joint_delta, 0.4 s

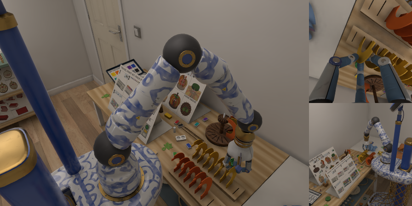R joints 15 35 -14 110 14 36 -129, 451 -191 112, 0 1 -100, -2 100 1, 12, tips 0 -14 146, 12 7 146, -12 7 146. Torso joints 589. Base. Camera -58 -426 821, 44 67 -60, 80 -59 -6

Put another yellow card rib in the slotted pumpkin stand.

R500500500500500500500489t500501500i493496500m506497500 B500500500
